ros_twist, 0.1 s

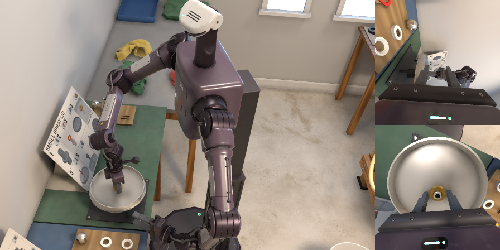R 397 7 99, 0 0 -100, -12 99 0, 47. L 348 227 160, 74 -67 0, 0 0 100, 41. Base. Camera 440 1072 1476, -22 -69 -69, -97 25 5

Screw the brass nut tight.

right_twist: {linear: {x: -0.006, y: 0.002, z: 0.003}, angular: {x: 0.00, y: 0.01, z: 1.44}}
right_gripper: {position: 0.053}
left_twist: {linear: {x: 0.000, y: 0.000, z: 0.000}, angular: {x: 0.00, y: 0.00, z: 0.00}}
left_gripper: {position: 0.041}
cmd_vel: {linear: {x: 0.000, y: 0.000}, angular: {z: 0.00}}
